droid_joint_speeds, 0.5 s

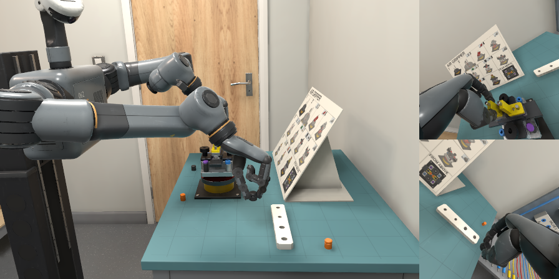R joints 60 86 -66 119 53 -62 57, 602 -307 130, 0 -18 -98, 100 0 0, 2, tips 16 33 123, 25 59 125, 6 45 64, -14 43 56. L joints 86 49 -73 128 59 -102 110, 503 12 195, 2 2 -100, -96 -29 -2, 4, tips 17 -31 123, 25 -59 124, 6 -45 63, -14 -43 56. Torso joints 630. Base. Camera 584 -1019 467, -10 95 -28, 99 8 -6

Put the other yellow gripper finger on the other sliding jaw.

[0.00, 0.00, 0.00, 0.00, 0.00, 0.00, 0.00, 1.00, 0.000, 0.000, 0.000, 0.000, 0.000, 0.000, 0.000, 0.000, 0.000, 0.000, 0.000, 0.000, -0.01, -0.02, -0.02, -0.01, -0.02, -0.01, 0.03, 1.00, 0.000, 0.000, 0.000, 0.000, 0.000, 0.000, 0.000, 0.000, 0.000, 0.000, 0.000, 0.000, 0.000, 0.000, 0.000, 0.000]
